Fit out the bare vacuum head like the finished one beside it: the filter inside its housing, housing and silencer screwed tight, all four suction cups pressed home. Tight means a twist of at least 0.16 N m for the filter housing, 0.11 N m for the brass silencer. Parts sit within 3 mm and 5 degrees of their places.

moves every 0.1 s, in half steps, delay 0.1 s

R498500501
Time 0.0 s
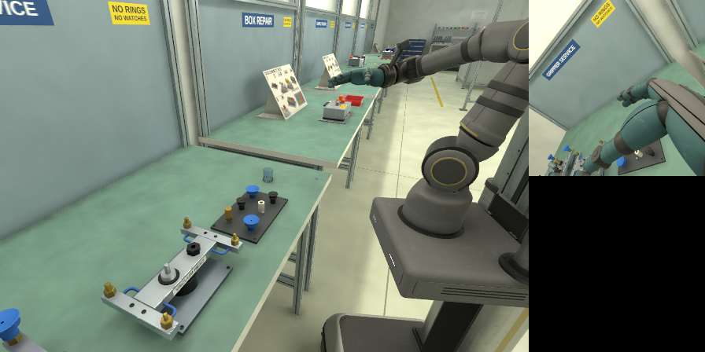C529 R552534436440508421422515561081t513490603i518589604m503590605e623508385

Rm500499500
Ri498500500m500484499
Ri496500500m500463488
Ri496500500m501452468
Ri497500500m502463463
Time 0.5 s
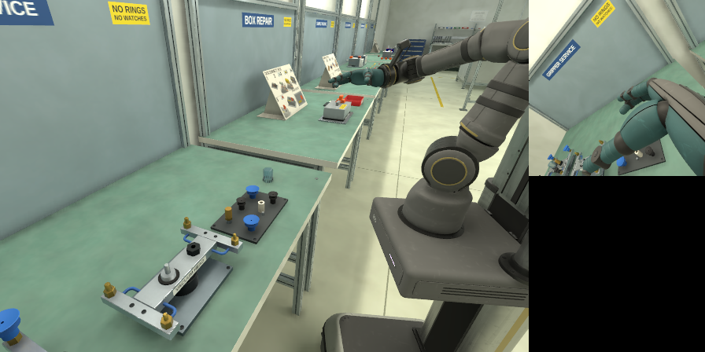C529 R552534436440508421422515561074t513490603i515589604m503563600e623508385

Rm502483472
hold
Rm500498494
Rm500500496
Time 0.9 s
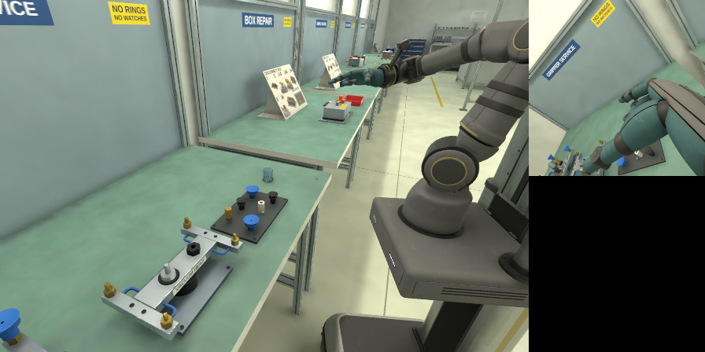C529 R552534436440508421422515561061t513490603i513589604m505537566e623508385

B501504500
B503515498
B505530496
B507544495
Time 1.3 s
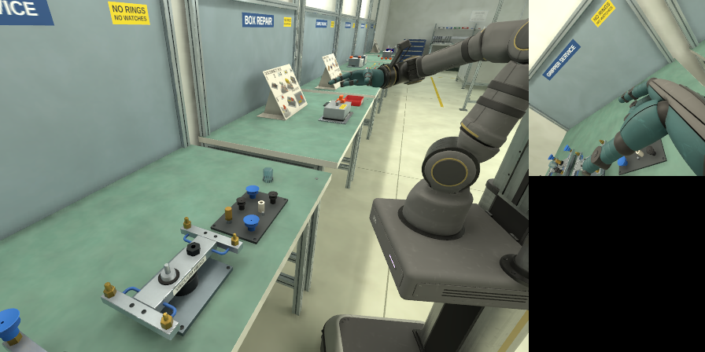C529 R551534434439508421422515561061t513489603i513589604m505537563e622508383

B509555494
B511561493
B512564493
B511561493
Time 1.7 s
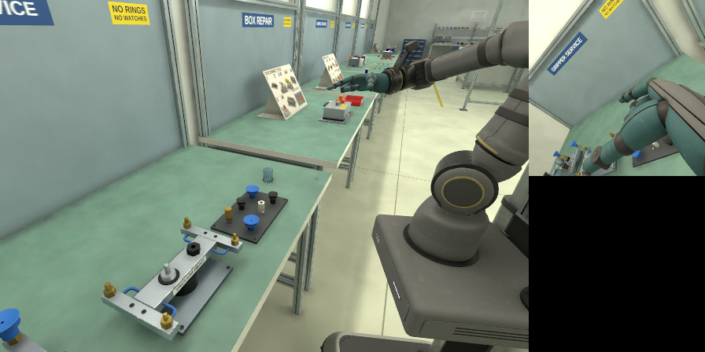C529 R547534412438508422423515562061t513489603i513589604m505537563e618508363

B509555494
B507544495
B505530496
B503514498
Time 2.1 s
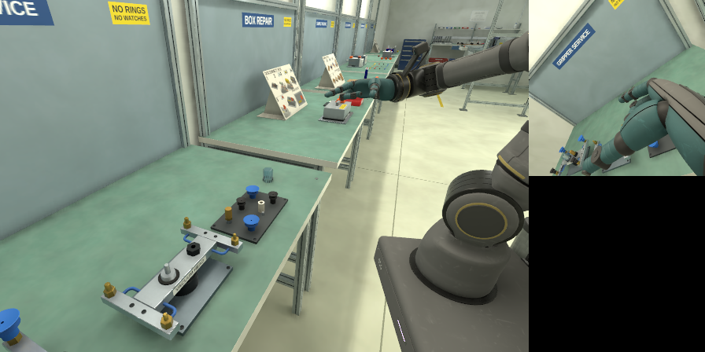C529 R542534392437508423424515564061t513489603i513589604m505537563e612508342

hold
hold
hold
hold
